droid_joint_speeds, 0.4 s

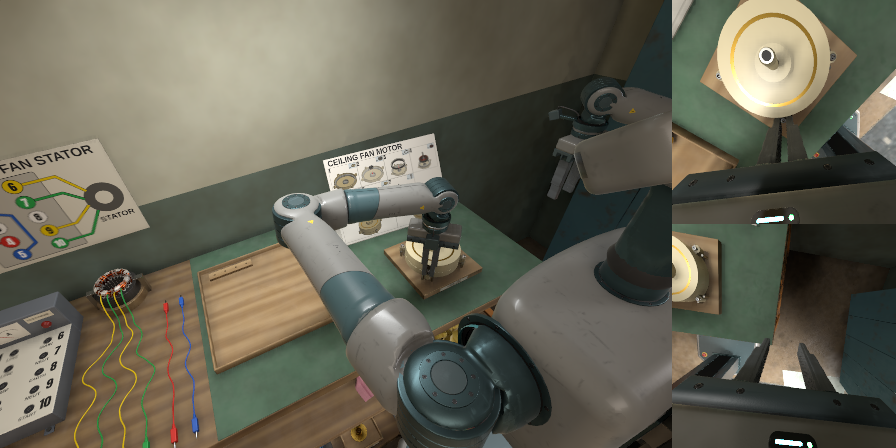R joints 99 85 -78 126 -77 106 -137, 398 -470 223, 0 0 -100, 0 -100 0, 52. L joints 89 8 -95 113 -93 86 59, 445 -69 66, -1 0 -100, -72 -70 0, 10. Torso joints 650. Base. Camera -31 391 775, 72 -29 -63, -43 -90 -8

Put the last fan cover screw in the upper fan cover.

[0.00, 0.00, 0.00, 0.00, 0.00, 0.00, 0.00, 0.60, -0.01, 0.00, -0.01, 0.00, -0.02, -0.01, 0.00, 1.00, 0.000, 0.000, 0.000, 0.000]
